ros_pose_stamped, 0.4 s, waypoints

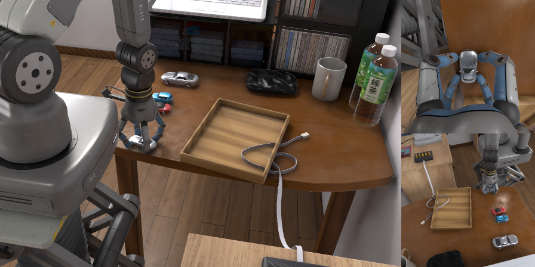R 139 238 734, 0 0 -100, 86 51 0, 51, tips 0 -33 122, 32 0 122, 0 32 122, -32 0 122. Camera 389 -525 1366, -11 79 -61, 99 17 4
pose: {position: {x: 0.1391, y: 0.2378, z: 0.7340}, orientation: {x: -0.495, y: -0.869, z: 0.002, w: 0.001}}
gripper: {position: 0.0511}
thumb: {thumb_x: 0.0000, thumb_y: -0.0326, thumb_z: 0.1225}
index: {index_x: 0.0318, index_y: 0.0000, index_z: 0.1224}
middle: {middle_x: 0.0000, middle_y: 0.0318, middle_z: 0.1224}
ring: {ring_x: -0.0318, ring_y: 0.0000, ring_z: 0.1224}

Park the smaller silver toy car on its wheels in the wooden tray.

pose: {position: {x: 0.1391, y: 0.2379, z: 0.7340}, orientation: {x: -0.495, y: -0.869, z: 0.002, w: 0.001}}
gripper: {position: 0.0288}
thumb: {thumb_x: 0.0000, thumb_y: -0.0272, thumb_z: 0.1216}
index: {index_x: 0.0228, index_y: 0.0000, index_z: 0.1205}
middle: {middle_x: 0.0000, middle_y: 0.0224, middle_z: 0.1205}
ring: {ring_x: -0.0228, ring_y: 0.0000, ring_z: 0.1205}
